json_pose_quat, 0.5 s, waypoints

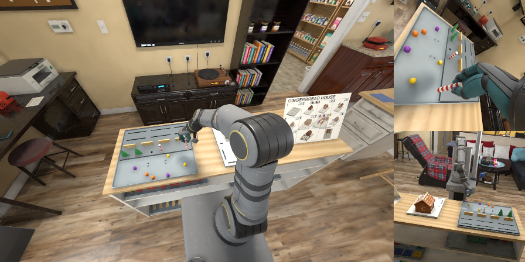R 441 126 982, -1 -13 -99, 54 83 -12, 2, tips 13 34 104, 21 51 105, 5 46 105. Base. Camera 16 146 1554, 64 -11 -76, -17 -98 0
{"arm": {"position": [0.441, 0.126, 0.982], "rotation": [0.012, 0.282, 0.957, -0.066], "gripper": 0.002, "thumb": [0.013, 0.034, 0.104], "index": [0.021, 0.051, 0.105], "middle": [0.005, 0.046, 0.105]}, "base": [0.000, 0.000, 0.000]}

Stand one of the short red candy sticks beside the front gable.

{"arm": {"position": [0.446, -0.022, 0.981], "rotation": [0.104, 0.013, 0.991, 0.080], "gripper": 0.000, "thumb": [0.013, 0.044, 0.100], "index": [0.019, 0.042, 0.102], "middle": [0.005, 0.041, 0.102]}}
